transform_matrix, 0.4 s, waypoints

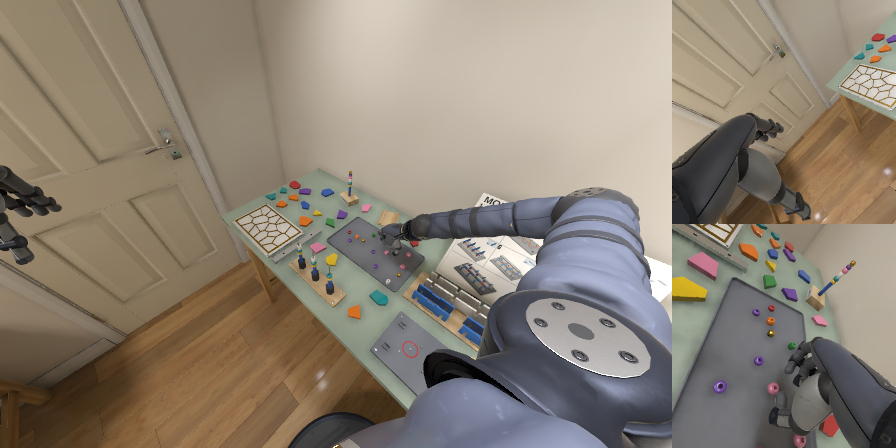R 484 -481 38, 0 0 -100, 100 -9 0, 15, tips 17 26 106, 17 68 107, 7 43 74, -10 40 66, -21 39 60. L 549 216 439, 0 0 -100, -100 0 0, 96, tips 15 12 123, 21 -106 124, 4 -106 125, -13 -107 122, -28 -104 102. Base. Head -31 44. Camera 121 -43 670, 62 -37 -69, -51 -86 0
right matrix: 0.092 0.996 -0.003 0.484 0.996 -0.092 -0.001 -0.481 -0.001 -0.003 -1.000 0.038; gripper: 0.015; thumb: 0.017 0.026 0.106; index: 0.017 0.068 0.107; middle: 0.007 0.043 0.074; ring: -0.010 0.040 0.066; little: -0.021 0.039 0.060
left matrix: 0.001 -1.000 -0.001 0.549 -1.000 -0.001 0.000 0.216 0.000 0.001 -1.000 0.439; gripper: 0.096; thumb: 0.015 0.012 0.123; index: 0.021 -0.106 0.124; middle: 0.004 -0.106 0.125; ring: -0.013 -0.107 0.122; little: -0.028 -0.104 0.102
base: 0.000 0.000 0.000
head: -0.538 0.759

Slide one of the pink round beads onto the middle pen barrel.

right matrix: 0.093 0.996 -0.001 0.485 0.996 -0.093 -0.003 -0.483 -0.003 -0.001 -1.000 0.002; middle: 0.007 0.044 0.073
head: -0.535 0.760
